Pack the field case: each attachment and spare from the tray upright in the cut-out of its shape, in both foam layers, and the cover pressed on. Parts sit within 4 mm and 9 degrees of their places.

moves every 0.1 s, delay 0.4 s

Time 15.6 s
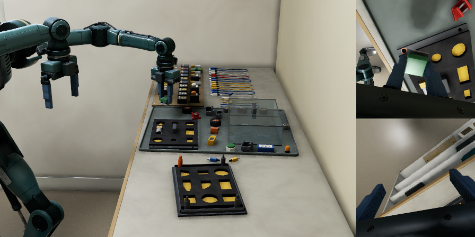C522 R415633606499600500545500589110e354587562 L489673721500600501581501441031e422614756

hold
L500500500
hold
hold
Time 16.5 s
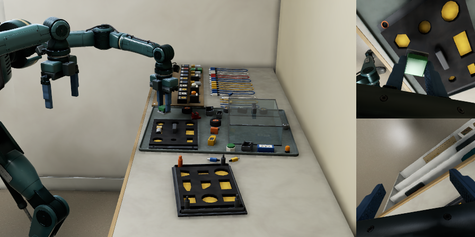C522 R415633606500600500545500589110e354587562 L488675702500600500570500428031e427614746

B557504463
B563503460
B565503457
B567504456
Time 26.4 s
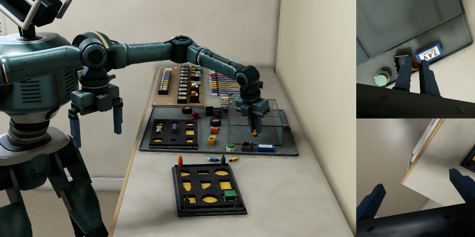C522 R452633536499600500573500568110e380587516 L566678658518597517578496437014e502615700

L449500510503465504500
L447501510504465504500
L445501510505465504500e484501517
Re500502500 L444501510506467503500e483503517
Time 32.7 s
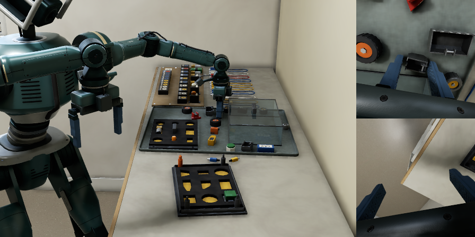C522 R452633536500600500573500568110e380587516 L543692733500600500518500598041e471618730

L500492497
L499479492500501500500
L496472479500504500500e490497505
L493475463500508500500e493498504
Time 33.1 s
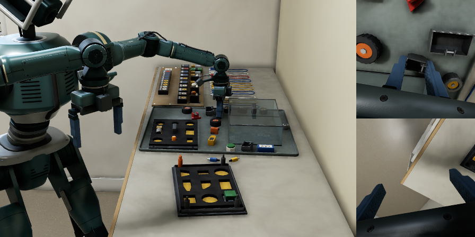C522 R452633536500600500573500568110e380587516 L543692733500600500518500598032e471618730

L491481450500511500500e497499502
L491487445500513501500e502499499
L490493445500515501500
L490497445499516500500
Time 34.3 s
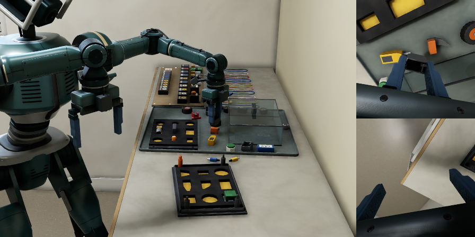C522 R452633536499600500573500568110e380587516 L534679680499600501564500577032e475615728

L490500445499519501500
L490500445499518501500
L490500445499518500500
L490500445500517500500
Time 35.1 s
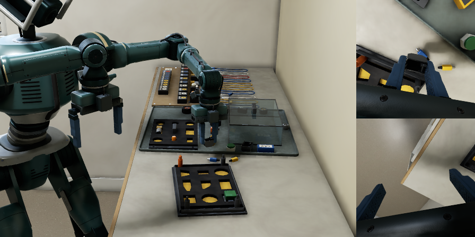C522 R452633536500600500573500568110e380587516 L526679633499600500596501529032e499614705

L495504472499505500500e507501475
L498502488e503501488
L500500498e501500498
hold
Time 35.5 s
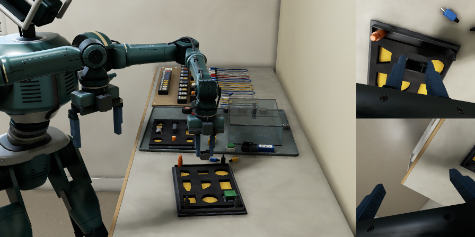C522 R452633536499600500573500568110e380587516 L522680611499600501599501510032e508613686

hold
hold
L501509501501500499500
L501517501
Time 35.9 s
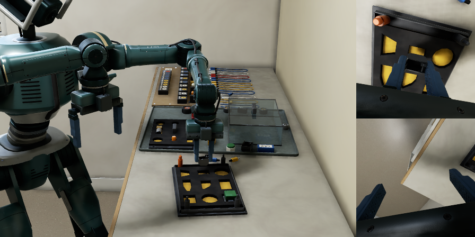C522 R452633536500600500573500568110e380587516 L521681606499600500600501508032e510613679

L500518501
L500512500
L500509500
L500508500
L500507500
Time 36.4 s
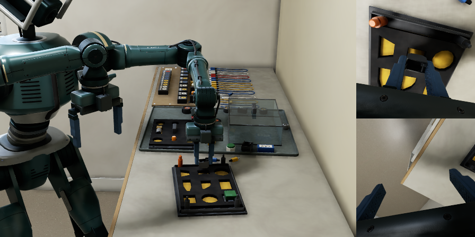C522 R452633536500600500573500568110e380587516 L521685606500600501600500508032e510614679

L501506500
hold
hold
hold
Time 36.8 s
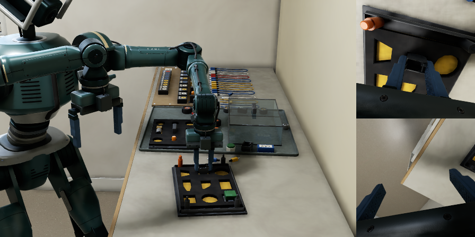C522 R452633536500600500573500568110e380587516 L521689606500600501600500507032e510616678

L500500500500500500510
L500499500500500500506
L500498500
L500495501
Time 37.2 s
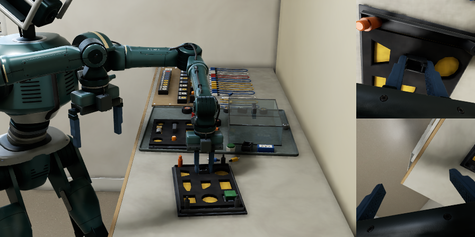C522 R452633536500600500573500568110e380587516 L522691606500600501600500508032e510616678

L500484502
L501473507500498500500
L504475524500493500500
L507484542500487500500
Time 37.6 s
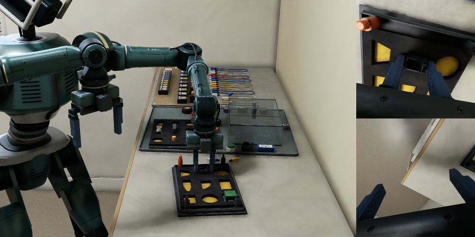C522 R452633536500600500573500568110e380587516 L522690606500600501600500508038e510616678

L509491552500482500500
L509495552500479500500
L509497553501476500500
L509498554501474500500
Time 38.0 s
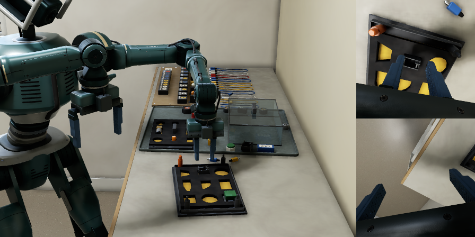C522 R452633536500600500573500568110e380587516 L523681613500600501599500515038e509614684

L509499554500472500500
L509500553500472500500
L509500552500472500500
Re500500500 L510500552501472500500e472504527
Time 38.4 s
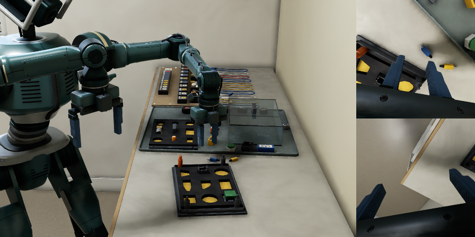C522 R452633536500600500573500568110e380587516 L526679636500600501589500545038e500614703

L510500553501473500500e472506524
L510501553500475500500
L509502553500478500500
L508502550500481500500
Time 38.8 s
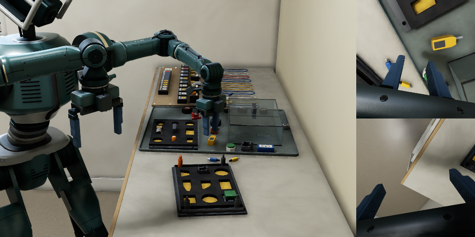C522 R452633536500600500573500568110e380587516 L530679658500600500563500577038e488614718

L507504543501485500500
L506505535501490500500
L504503519500495500500
L502501507
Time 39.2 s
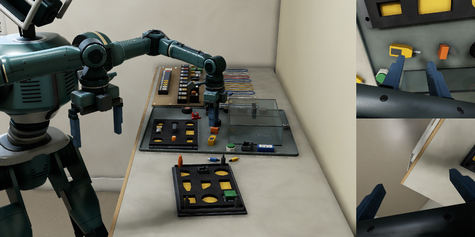C522 R452633536500600500573500568110e380587516 L534679681500600500533500595038e477615727

hold
hold
L499514500
L498527500500501500500e503503498
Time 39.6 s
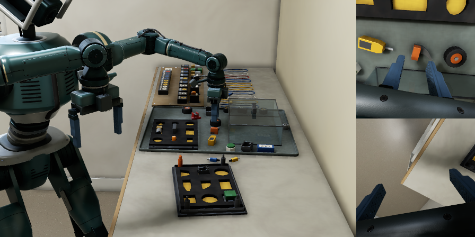C522 R452633536500600500573500568110e380587516 L536681692500600500520500598038e471615730

L499527500
L500519499500501500500
L500511500
L500506500
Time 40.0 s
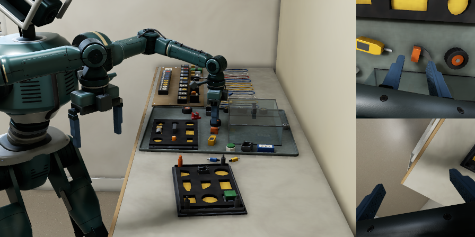C522 R452633536500600500573500568110e380587516 L535685693500600500520500598038e472615730

hold
L500501500
hold
hold
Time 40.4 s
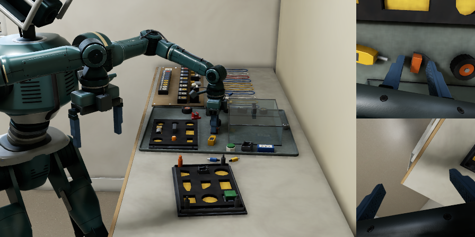C522 R452633536500600500573500568110e380587516 L536692693499600501521500598038e473616729

L500500500500500500462
hold
hold
hold
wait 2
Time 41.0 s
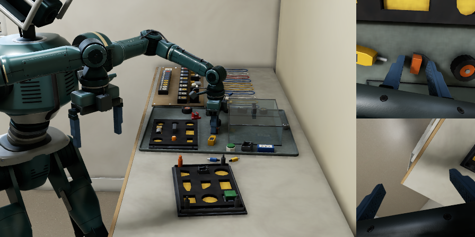C522 R452633536500600500573500568110e380587516 L535692693499600500521500598032e473616729

L500492498500501500500
L499478494500502500500
L497469483500508500500
L495469468500517500500
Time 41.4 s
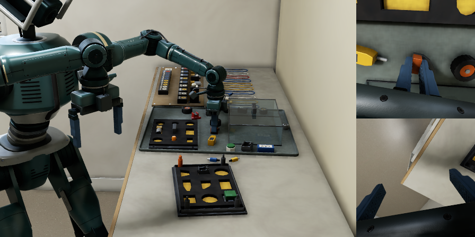C522 R452633536500600500573500568110e380587516 L535692693499600500521500598013e473616729

L495475456500526500500
L494483451500533500500
L493489451500536500500
L493493453500538500500
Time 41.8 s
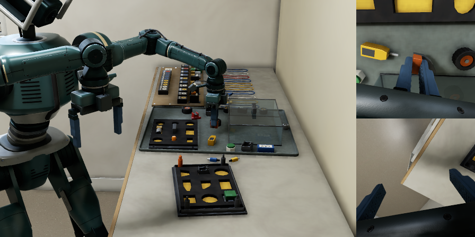C522 R452633536500600500573500568110e380587516 L535685689500600500526500596013e473615729

L494496455500539500500
L495499457500539500500
L494500459500539500500
L495500460500538500500
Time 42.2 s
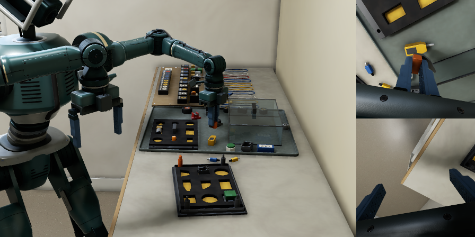C522 R452633536499600500573500568110e380587516 L532676667500600501571500571013e481614724

L495499461499538500500
L495500462499539500500
Re501500500 L495500462500539500500e519496472
L495500460500539500500
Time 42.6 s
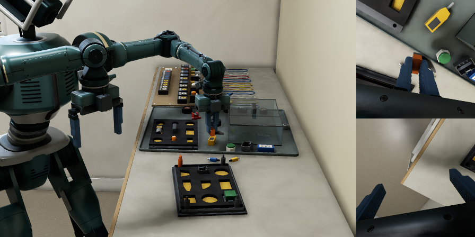C522 R452633536500600500573500568110e380587516 L530676649500600501598500520013e491614715

L495499460500538500500
L494501459500538500500
L494501457499539500500
L494502454499539500500
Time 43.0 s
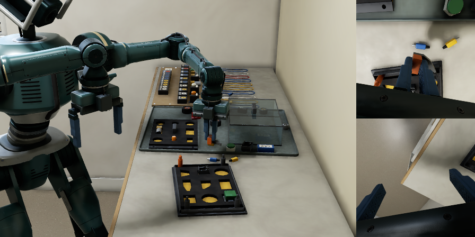C522 R452633536499600500573500568110e380587516 L528676635500600501595501470013e500613704

L493504452500538500500e512498456
L493506450500535500500e511499452
L494508454499529499500e507502456
L495512462499521500500e504504464
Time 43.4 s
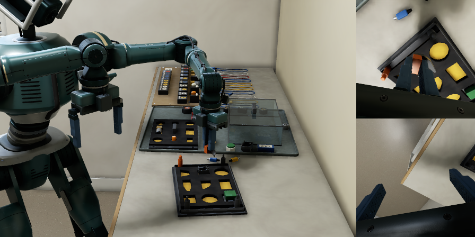C522 R452633536500600500573500568110e380587516 L526676615499600500558501419013e507613689

L497511476499513500500
L499506489
L500501498
hold
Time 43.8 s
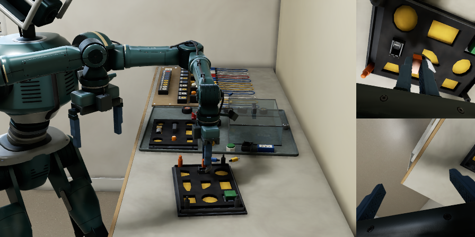C522 R452633536500600500573500568110e380587516 L523678596499600501518501402013e512613670

hold
hold
L500509501501499499500
L501517501501498499500
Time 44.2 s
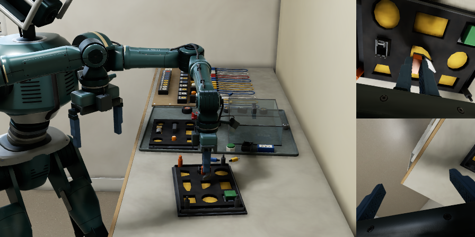C522 R452633536500600500573500568110e380587516 L522681590499600500507500400013e512614664

L500517501
L501512500
L500509500
L500508500
L500507500
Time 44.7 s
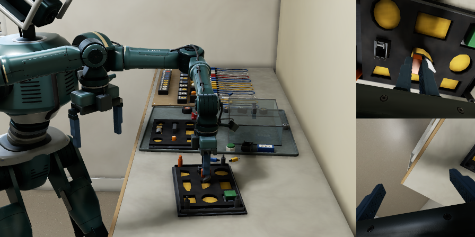C522 R452633536500600500573500568110e380587516 L522685590500600501508501400013e512615663

L500506500
L500504500
hold
L500500500500499500500
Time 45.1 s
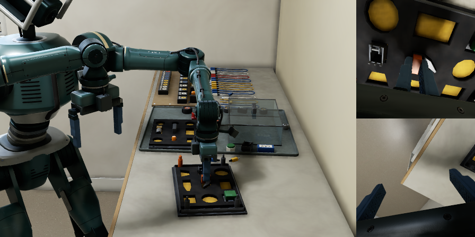C522 R452633536500600500573500568110e380587516 L523689590500600501509501400013e512617663

hold
hold
L500500500500500500520
L500499500
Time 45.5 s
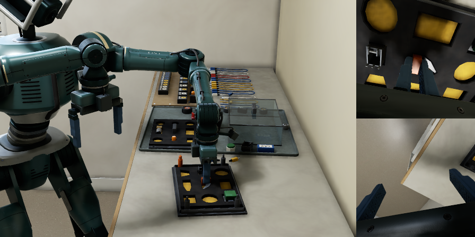C522 R452633536500600500573500568110e380587516 L523691590500600501509501400013e512618662

L500498500
L500495501
L501484504500497500500
L501473509500491500500
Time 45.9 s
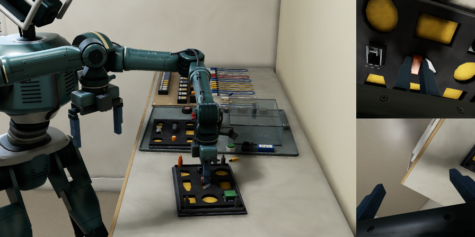C522 R452633536500600500573500568110e380587516 L523691590500600501509501400019e512618662

L502475520500479500500e500487522
L504483530500468500500
L505491532500462500500
L504494529500460500500
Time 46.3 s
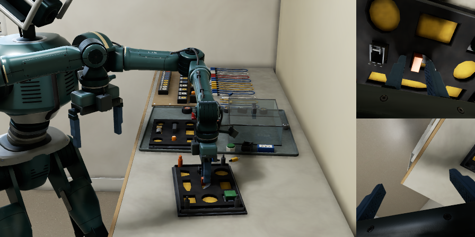C522 R452633536500600500573500568110e380587516 L522689591500600501510501400033e512617664

L503496526500460500500
L503497525500460500500
L503498524500460500500
L503498523500461501500e495498520
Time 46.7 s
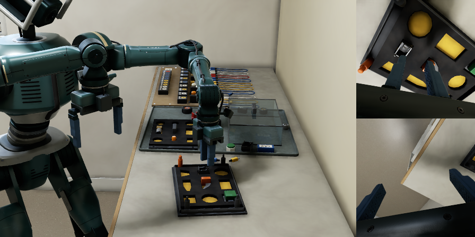C522 R452633536500600500573500568110e380587516 L524680600500600501544500410033e511613675

L503499522500460501500e494498519
L503499522500460500500e493499519
L503500521500460500500e493501518
L503499521500461500500e492501517
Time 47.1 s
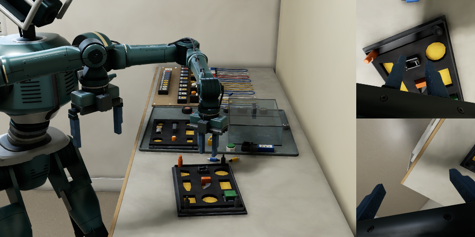C522 R452633536500600500573500568110e380587516 L525678613501600500590499456033e508613685

L502499520500460500500e492501517
L502499520500460500500e492501516
L503500520500460500500e491501516
L503500520500461500500e491501515
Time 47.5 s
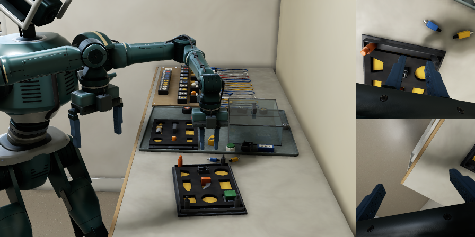C522 R452633536500600500573500568110e380587516 L526678621500600501600499506033e505613693

L503500521500460500500e491500515
L503500521500460500500
L503501521500461500500
L502501521500461500500
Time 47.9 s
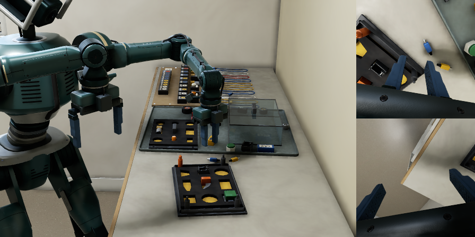C522 R452633536500600500573500568110e380587516 L527677630501600501575499566033e502613701

L502501521500460500500
L503501522500460500500
L503501522500461500500
L503501523499460500500
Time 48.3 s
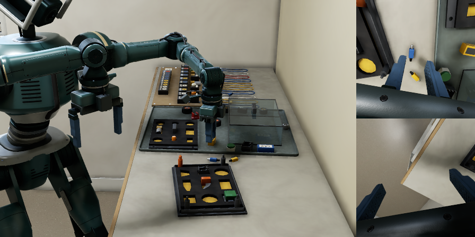C522 R452633536500600500573500568110e380587516 L529678639501600501526499596033e497614707

L503502525499460500500
L504503527500461500500e486503514
Re500502500 L504504529500461500500e485505514
L504506530500462500500
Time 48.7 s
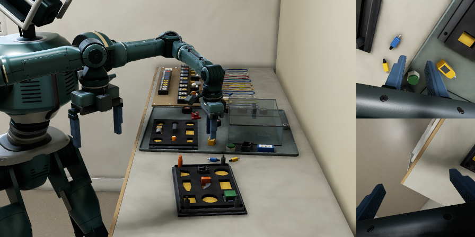C522 R452633536500600500573500568110e380587516 L530678649500600501469499595033e492614713

L504509528500467500500
L503512525500475500500
L502508515500486500500
hold
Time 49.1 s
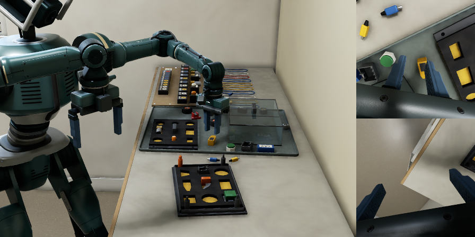C522 R452633536499600500573500568110e380588516 L531679660500600501422500562033e486615720

hold
hold
L499510500500501500500
L499520500500502500500
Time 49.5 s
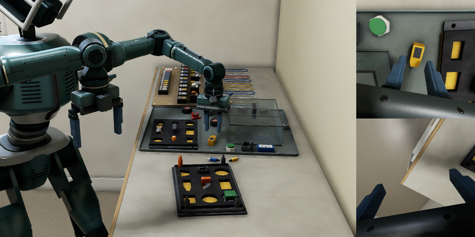C522 R452633536500600500573500568110e380588516 L532683670500600501404500529033e481614724

L500521500
L500516500
L500510500
L500505500
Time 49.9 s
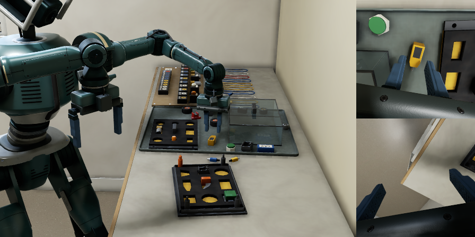C522 R452633536500600500573500568110e380588516 L532683670500600501404500528033e481614723

L500502500
L500501500
hold
hold
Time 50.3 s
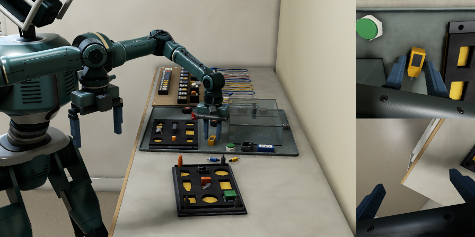C522 R452633536500600500573500568110e380588516 L532692670500600501405500530033e483614722

L500500500500500500467
hold
hold
hold
L500498499
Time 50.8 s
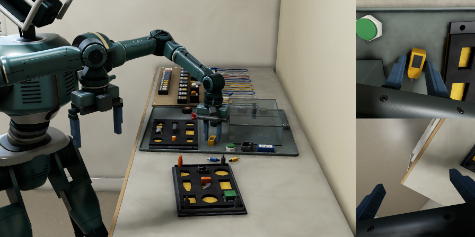C522 R452633536500600500573500568110e380588516 L532692670500600501405500530033e483614722

L498486495500503500500
L496474488500507500500
L492472473500518500500
L488479459500529501500
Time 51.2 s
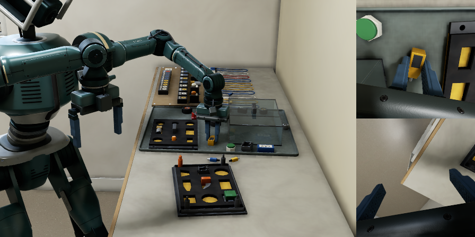C522 R452633536500600500573500568110e380588516 L532692670500600501405500530021e483614722

L487486455500536501500
L488491458500538500500
L489495462500538500500
L489496463500539500500
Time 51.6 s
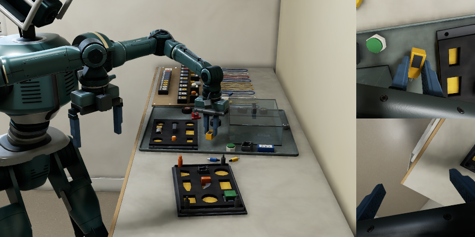C522 R452633536500600500573500568110e380588516 L530683662500600501412500547021e484614722

L489498465499540501500
L490499467499539500500e518498477
Re500498500 L490500467499539500500e516496475
L490500467500539500500
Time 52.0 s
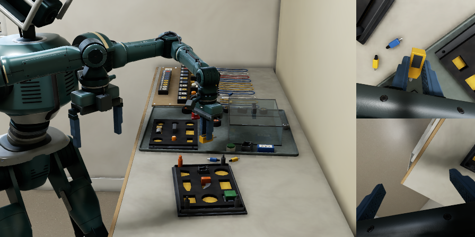C522 R452633536500600500573500568110e380588516 L525679644500600501451499587021e493614713

L491500468500538500500
L491500468500539500500
L490500466499539500500
Re499500500 L489500465499539500500e512497469
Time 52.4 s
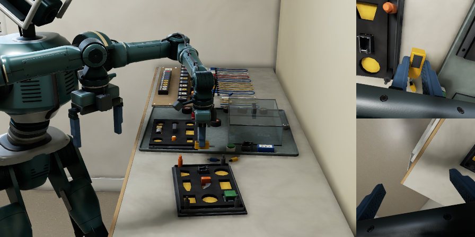C522 R452633536499600500573500568110e380587516 L520679630500600500507500600021e500613703

L489501464499539500500e511495466
L489500463500539500500e511499464
L488501459500539500500e509501459
L487503457499537499500e507501458
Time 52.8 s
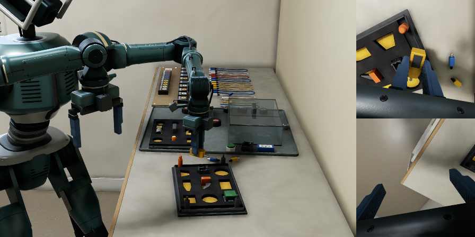C522 R452633536500600500573500568110e380587516 L516679616499600500560500580021e506614691

L488504460499531499500e504500460
L490504467499522500500
L494502481499512500500
L498501494500504500500
